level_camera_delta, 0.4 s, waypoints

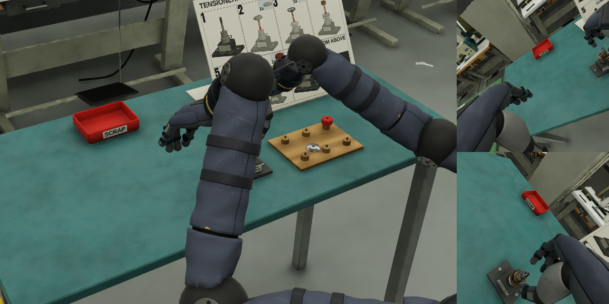R 64 739 1129, 0 100 0, -83 0 56, 22, tips 15 21 124, 16 72 125, 6 44 74, -10 40 66, -21 39 60. L -22 624 865, 0 100 0, 67 0 -74, 96, tips 15 12 123, 21 -106 124, 4 -106 125, -13 -107 122, -28 -104 102. Base. Camera 852, 1 58 82, 100 -3 0

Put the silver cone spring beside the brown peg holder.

R502516499500500500492t500506500i499495500m500500500l500500500 L500500500
